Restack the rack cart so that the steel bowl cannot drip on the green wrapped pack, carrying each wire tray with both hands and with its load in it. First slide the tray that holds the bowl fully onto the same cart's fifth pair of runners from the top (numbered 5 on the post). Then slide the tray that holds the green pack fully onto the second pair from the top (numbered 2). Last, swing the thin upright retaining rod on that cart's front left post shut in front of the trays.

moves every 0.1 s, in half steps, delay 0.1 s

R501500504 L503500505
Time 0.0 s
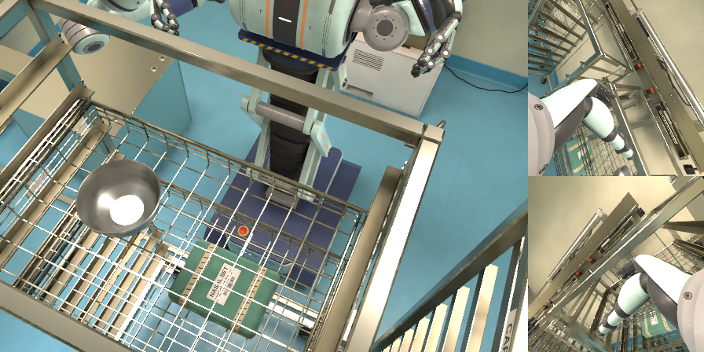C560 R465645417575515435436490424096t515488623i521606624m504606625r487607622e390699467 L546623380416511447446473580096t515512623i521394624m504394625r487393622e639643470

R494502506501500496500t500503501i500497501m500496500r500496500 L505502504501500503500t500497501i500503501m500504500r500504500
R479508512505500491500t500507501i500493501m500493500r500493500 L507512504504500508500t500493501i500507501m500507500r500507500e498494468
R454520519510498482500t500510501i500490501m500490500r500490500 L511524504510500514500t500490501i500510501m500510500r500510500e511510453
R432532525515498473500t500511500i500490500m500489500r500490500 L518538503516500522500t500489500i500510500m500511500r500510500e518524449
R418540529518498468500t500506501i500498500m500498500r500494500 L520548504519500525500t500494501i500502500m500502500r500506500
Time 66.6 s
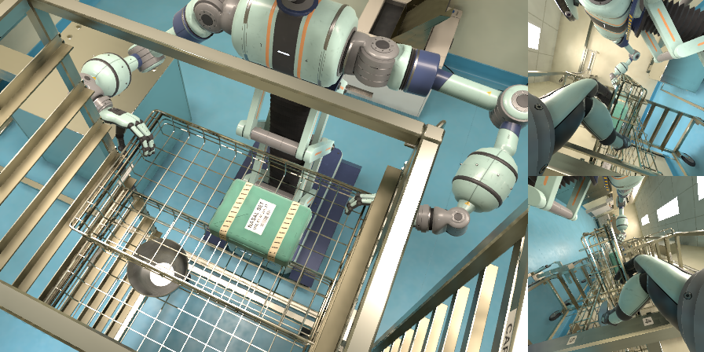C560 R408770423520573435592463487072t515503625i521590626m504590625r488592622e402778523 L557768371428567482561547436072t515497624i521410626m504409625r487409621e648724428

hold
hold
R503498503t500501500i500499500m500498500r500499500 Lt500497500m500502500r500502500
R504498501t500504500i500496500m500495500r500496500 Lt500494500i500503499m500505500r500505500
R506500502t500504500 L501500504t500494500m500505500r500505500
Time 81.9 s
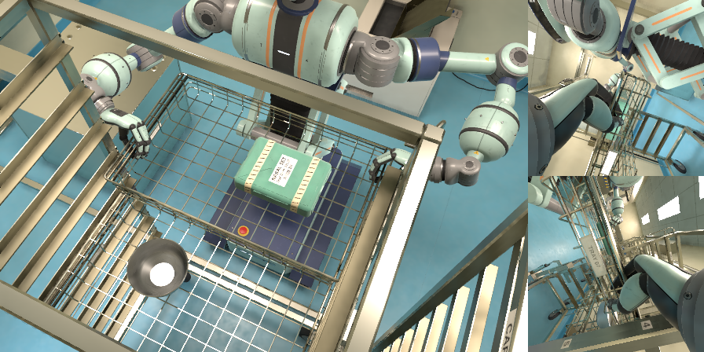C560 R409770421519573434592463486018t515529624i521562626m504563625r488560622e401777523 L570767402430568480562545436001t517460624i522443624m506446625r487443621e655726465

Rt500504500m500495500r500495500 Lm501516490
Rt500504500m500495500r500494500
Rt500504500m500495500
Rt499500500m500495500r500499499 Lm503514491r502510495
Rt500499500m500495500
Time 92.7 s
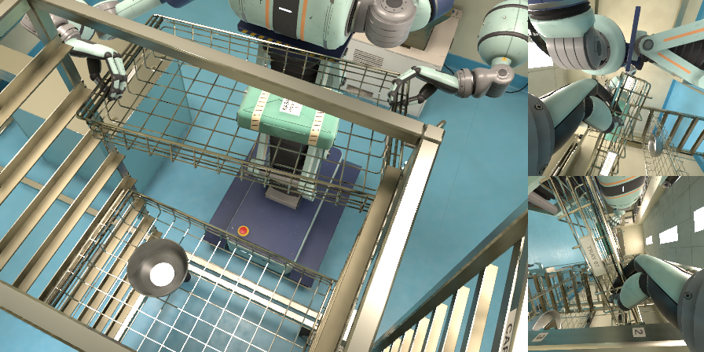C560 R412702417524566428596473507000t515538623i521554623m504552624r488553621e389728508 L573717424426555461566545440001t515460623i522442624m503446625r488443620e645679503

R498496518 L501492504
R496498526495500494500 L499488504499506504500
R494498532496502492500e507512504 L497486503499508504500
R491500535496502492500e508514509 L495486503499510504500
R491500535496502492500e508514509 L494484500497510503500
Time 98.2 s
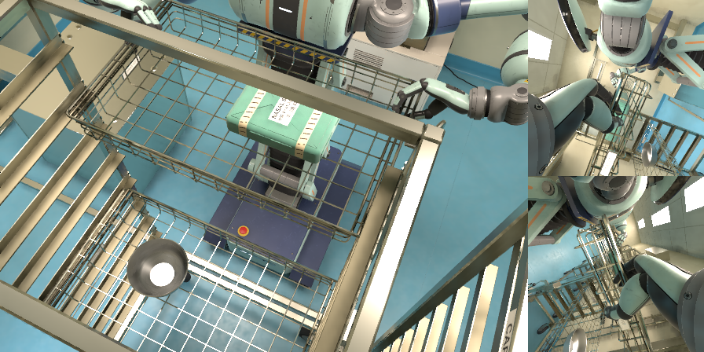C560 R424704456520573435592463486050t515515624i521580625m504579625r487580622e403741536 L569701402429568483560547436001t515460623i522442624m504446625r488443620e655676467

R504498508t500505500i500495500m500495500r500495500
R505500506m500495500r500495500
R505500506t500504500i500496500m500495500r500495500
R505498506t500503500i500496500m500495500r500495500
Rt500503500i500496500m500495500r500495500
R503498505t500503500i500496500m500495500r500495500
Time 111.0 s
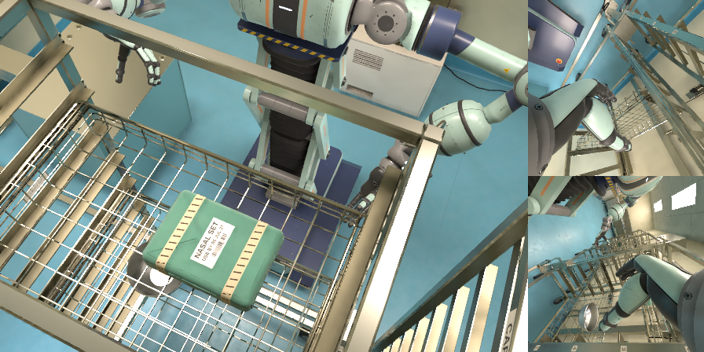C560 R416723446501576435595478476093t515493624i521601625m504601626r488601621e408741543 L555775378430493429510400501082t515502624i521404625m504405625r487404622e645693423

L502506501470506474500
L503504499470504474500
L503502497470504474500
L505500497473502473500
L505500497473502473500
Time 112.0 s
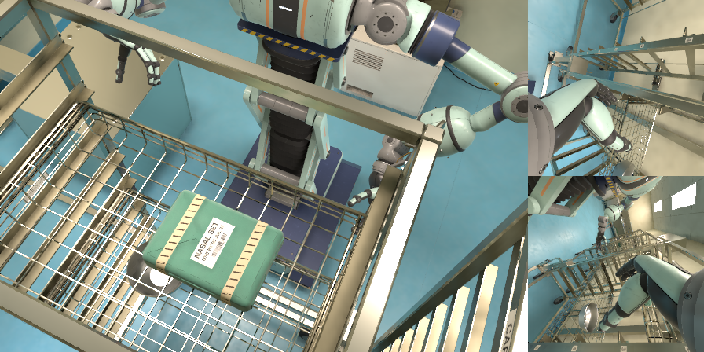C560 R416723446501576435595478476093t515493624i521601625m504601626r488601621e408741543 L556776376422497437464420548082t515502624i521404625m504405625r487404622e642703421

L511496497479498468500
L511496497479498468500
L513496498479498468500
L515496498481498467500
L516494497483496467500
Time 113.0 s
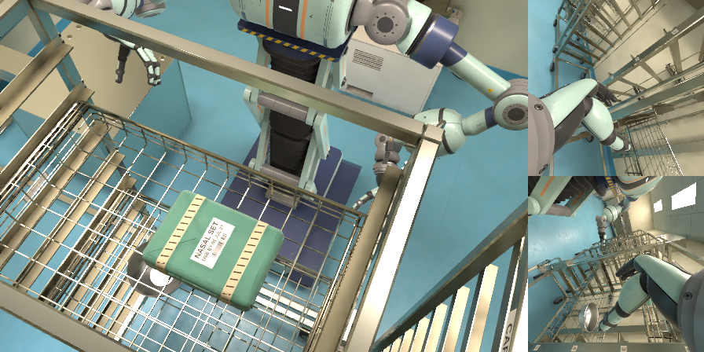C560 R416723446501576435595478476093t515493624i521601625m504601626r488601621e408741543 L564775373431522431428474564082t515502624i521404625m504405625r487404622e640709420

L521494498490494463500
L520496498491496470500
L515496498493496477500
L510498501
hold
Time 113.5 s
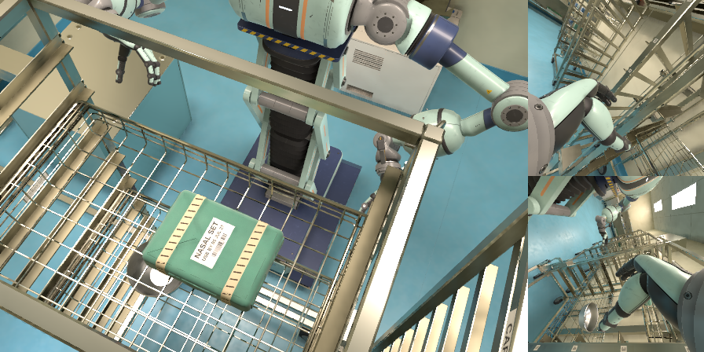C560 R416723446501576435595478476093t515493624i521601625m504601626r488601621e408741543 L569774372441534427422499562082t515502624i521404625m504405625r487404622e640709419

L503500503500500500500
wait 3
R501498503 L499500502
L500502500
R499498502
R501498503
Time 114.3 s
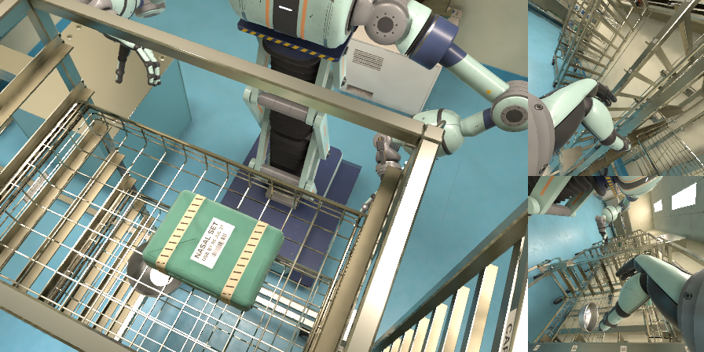C560 R416723446501576435595478476093t515493624i521601625m504601626r488601621e408741543 L569775372441534427422500562082t515502624i521404625m504405625r487404622e639710419

Re483498482
Le492506487
hold
hold
L500498485
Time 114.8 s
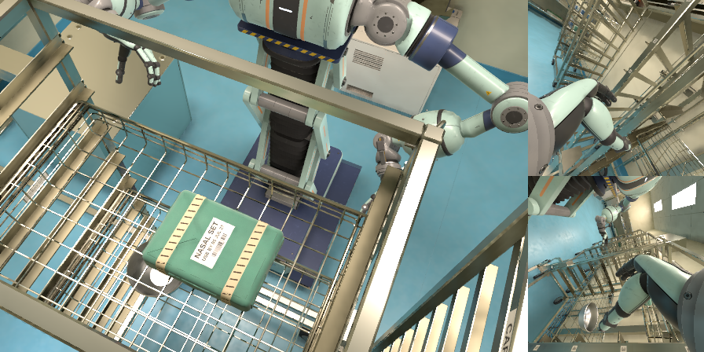C560 R416723446501576435595478476093t515493624i521601625m504601626r488601621e407742542 L569775372441534427422500562082t515502624i521404625m504405625r487404622e639710418

L498500468
L483508455
L465516451
L452520453
L446520464
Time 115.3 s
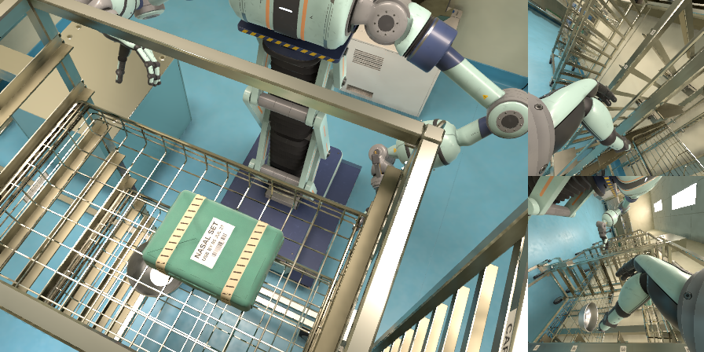C560 R416723446500576435595478476093t515493624i521601625m504601626r488601621e407742542 L566777363441534427422500562082t515502624i521404625m504405625r487404622e637712416

L447516481
L453512498
L460506508500496500500
L466502515500494500500
L466500516500494500500i500502501
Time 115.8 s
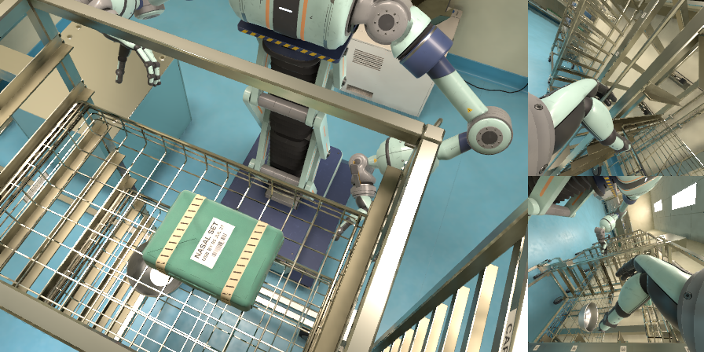C560 R416723446500576435595478476093t515493624i521601625m504601626r488601621e407742542 L553781358442534426421500561083t515502624i521403625m504405625r487404622e628722411

L465498512500492500500
L465494506500490500500
L468490501500490500500
L470486497500490500500
L466484494500490500500i501505501
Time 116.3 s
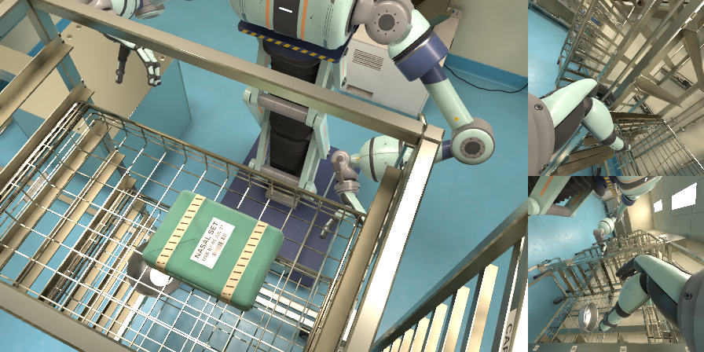C560 R416723446500576435595478476093t515493624i521601625m504601626r488601621e407742542 L545780360449534421416499554084t515502624i520401625m504405625r487404622e621730409

L464484489499490497500i501506501
L467484484499492497500i501506501
L473484479500492500500
L481488479500494500500
L482490478i500504501
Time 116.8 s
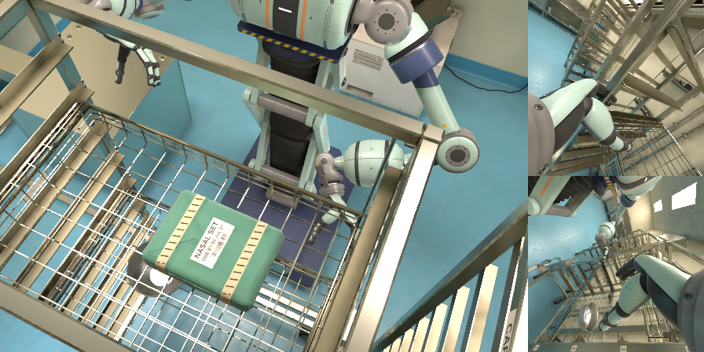C560 R416723446501576435595478476093t515493624i521601625m504601626r488601621e407742542 L537776355456534417412499547083t515502624i521404625m504405625r487404622e613734406

L484496476
R499500504 L487504481
L490508491500500500500i501504501
L491508495
hold
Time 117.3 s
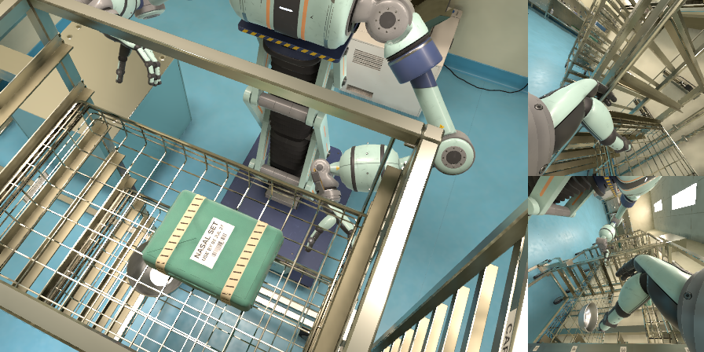C560 R416723446500576435595478476093t515493624i521601625m504601626r488601621e407742542 L536777351457534417411500546083t515502624i521403625m504405625r487404622e610735404

hold
Li500506501
hold
L496500501i499506502
L501502504
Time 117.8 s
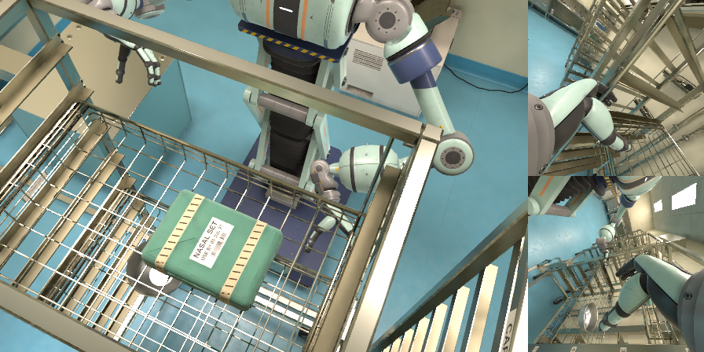C560 R416723446500576435595478476093t515493624i521601625m504601626r488601621e407742542 L535777351457534417411500546082t515502624i522404625m504405625r487404622e609735404

L507506513
L519512527501504498500
L534512544501506498500m500499500
L547510565503514497500i500501500
L550506581506522495500i500497499
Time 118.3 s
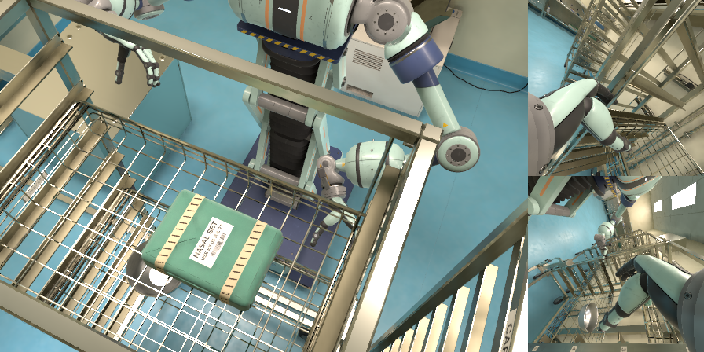C560 R416723446501576435595478476093t515493624i521601625m504601626r488601621e407742542 L540779357454535418413500549080t515502624i521409627m504404625r487404622e613734407

L550504587506526495500i500495498
L546504586506526495500e552458521
L545504585506524495500e547458519
L541504578506524495500i500499500
L531504560503518497500
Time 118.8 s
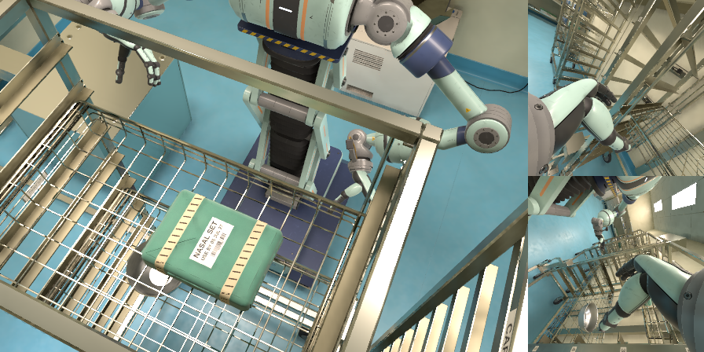C560 R416723446501576435595478476093t515493624i521601625m504601626r488601621e407742542 L552781379439542433426500567083t515502624i521404625m504404625r487404622e629724414

L521502540501512498500
L510500522501506498500
hold
hold
hold
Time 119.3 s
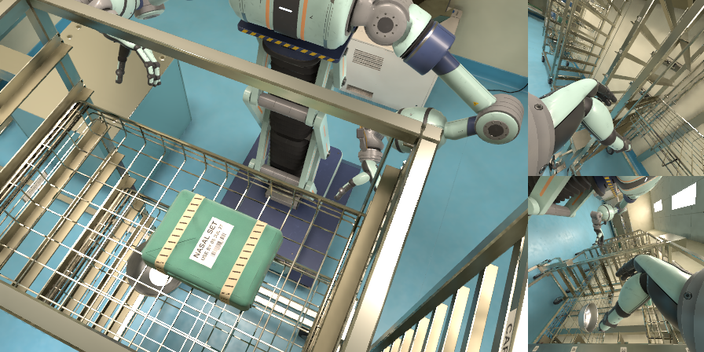C560 R416723446501576435595478476093t515493624i521601625m504601626r488601621e407742542 L555781386435544438431500573083t515502624i521404625m504404625r487404622e634720417

hold
hold
hold
L501500503
hold
hold
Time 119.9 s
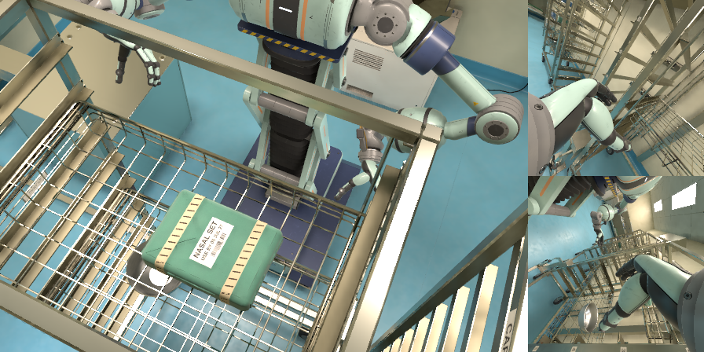C560 R416723446501576435595478476093t515493624i521601625m504601626r488601621e407742542 L555781386435544438431500573083t515502624i521404625m504404625r487404622e634720417

hold
hold
hold
hold
hold
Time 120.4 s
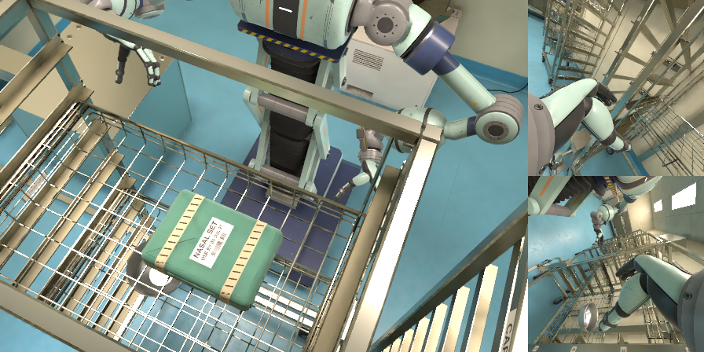C560 R416723446501576435595478476093t515493624i521601625m504601625r488601621e407742542 L555781386435544438431500573083t515502624i521404625m504404625r487404622e634720417

done
